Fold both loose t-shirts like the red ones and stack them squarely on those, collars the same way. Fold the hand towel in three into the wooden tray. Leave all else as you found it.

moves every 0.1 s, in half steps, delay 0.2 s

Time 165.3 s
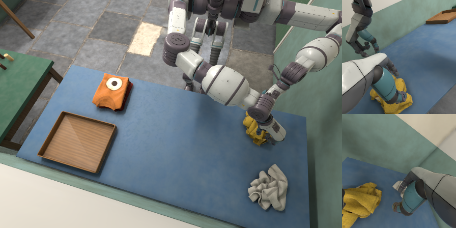C567 R616714310502600499578498437022t521528653i522588655m509554593e503657394 L616728359484598507548502588037t522482653i522402655m509446593e726669453

R562540514500498502500e554536498 L514528514502496498500i500499500
R558540514500498502500e552534500 L512526514
R552536512500498502500e552526500 L510524510500498500500
R532522505e532510501 L506514506500498500500
R512510502
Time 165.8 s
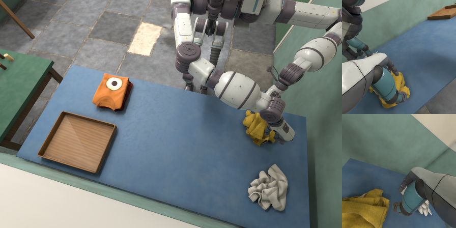C567 R631724313500600500579500439022t521528653i522588655m509554593e517666394 L619735363484598508546501589039t522482653i522401655m509446593e727669456

R500500500
L500500500
hold
hold
hold
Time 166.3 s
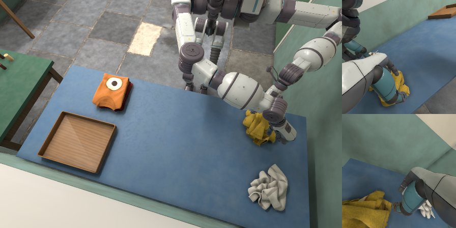C567 R632725313500600499579500439022t521528653i522588655m509554593e518666394 L620736363484598507545500589039t522482653i522401655m509446593e727669457

hold
hold
R502510498502498500500 L500510502498508496500t500498500i500501500
R504520498502496500500 L500522504494518494500t500494500i501505500m500500499
R506530498500494500500 L500532506492524492500t500497500i500503500m499500500
R508530496498494500500 L500534506492526492500t500498500i500503500
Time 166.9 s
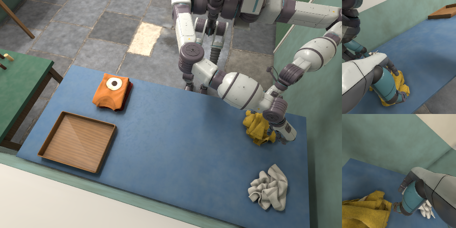C567 R633727313500600500579500439022t521528653i522588655m509554593e519668394 L620737363486599507548500588038t522482653i522401655m509446593e727669456

R508530498500494500500 L498534506490526490500t500491499i500510499m500500498
R508530498500496500500 L498532506490526490500t500498500i500503500m500500501
R506528498500496500500 L500532506492526490500t499497500i500504500
R504526498500496500500 L500528506494522492500t500499500i500502500m500500501
R502524498 L500526504496514496500t500494499i501508499m500500497
